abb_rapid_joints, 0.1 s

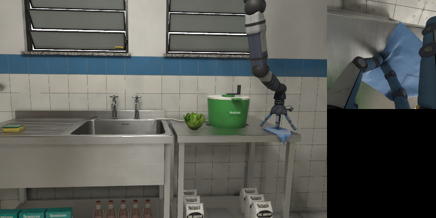R joints 3 9 63 0 -72 160, 335 -15 916, 1 0 -100, -95 -30 -1, 0, tips 0 -8 148, 98 0 142, 0 7 147, -100 0 141. Torso joints 681. Base. Camera -1202 -705 1229, 63 77 -13, 77 -63 1
MoveAbsJ [2.7,9.4,63.2,-0.2,-72.2,160.0], vmax, fine, tool0;
g_MoveTo 0.0;
Set_thumb [0.0,-7.8,147.8];
Set_index [98.3,0.0,141.8];
Set_middle [-0.2,7.4,147.1];
Set_ring [-100.3,-0.2,140.5];
Set_torso [680.5];
Set_base [0.0,0.0,0.0];

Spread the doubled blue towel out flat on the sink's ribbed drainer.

MoveAbsJ [3.1,7.2,70.1,-0.3,-76.9,159.7], vmax, fine, tool0;
Set_thumb [0.0,3.2,142.0];
Set_index [100.4,0.0,140.1];
Set_middle [-0.3,-7.0,139.4];
Set_ring [-100.1,-0.2,139.9];
Set_base [-0.1,0.0,0.0];
